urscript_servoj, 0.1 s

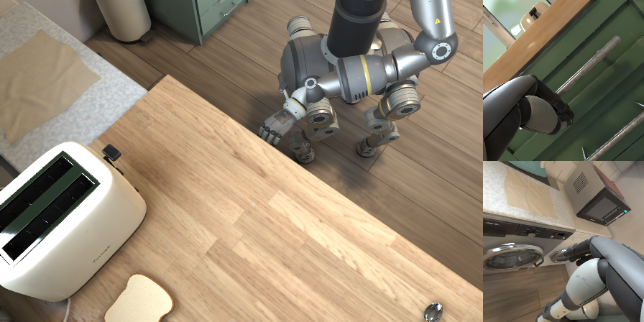R joints 108 23 -92 110 -118 87 -92, 550 22 1115, 0 0 -100, 100 0 0, 81, tips 13 -10 103, 18 89 104, 3 89 105, -11 90 102, -24 88 86. L joints -21 29 5 101 126 37 -84, 413 470 768, 45 35 -82, -65 -50 -57, 0, tips 12 -38 103, 17 -43 106, 3 -39 104, -11 -42 102, -23 -44 92. Torso joints 264. Camera 481 965 1696, -1 -43 -90, -99 9 -4
servoj([1.8787, 0.3951, -1.5984, 1.9202, -2.0659, 1.5263, -1.5978]) # right
rq_move(0) # right
set_thumb([0.013, -0.010, 0.103]) # right
set_index([0.018, 0.089, 0.104]) # right
set_middle([0.003, 0.089, 0.105]) # right
set_ring([-0.011, 0.090, 0.102]) # right
set_little([-0.024, 0.088, 0.086]) # right
servoj([-0.3668, 0.5138, 0.0835, 1.7558, 2.1983, 0.6463, -1.4709]) # left
rq_move(255) # left
set_thumb([0.012, -0.038, 0.103]) # left
set_index([0.017, -0.043, 0.106]) # left
set_middle([0.003, -0.039, 0.104]) # left
set_ring([-0.011, -0.042, 0.102]) # left
set_little([-0.023, -0.044, 0.092]) # left
set_torso([0.264])

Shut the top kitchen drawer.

servoj([1.8783, 0.3943, -1.5987, 1.9187, -2.0660, 1.5259, -1.5984]) # right
servoj([-0.3507, 0.5259, 0.0815, 1.7395, 2.2162, 0.6419, -1.4766]) # left
set_thumb([0.014, -0.050, 0.098]) # left
set_index([0.016, -0.034, 0.102]) # left
set_middle([0.004, -0.038, 0.103]) # left
set_ring([-0.011, -0.043, 0.102]) # left
